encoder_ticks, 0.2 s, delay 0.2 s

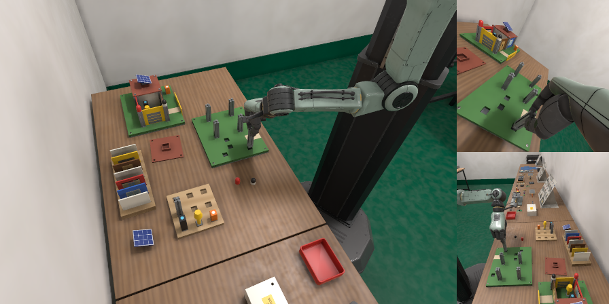R joints 41 -11 108 -38 -91 80, 250 -318 913, -1 -3 -100, -56 -83 3, 3, tips 19 41 148, 21 71 150, 8 54 76, -13 51 68. Torso joints 828. Base. Camera 914 95 1675, -52 -41 -75, -63 78 1
2520,1921,3278,1614,1018,2963,3,19,41,148,21,71,150,8,54,76,-13,51,68,828,0,0,2048

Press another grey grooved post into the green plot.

2501,1929,3256,1587,1009,2970,0,21,55,144,23,57,145,8,54,76,-13,50,68,828,0,0,2048
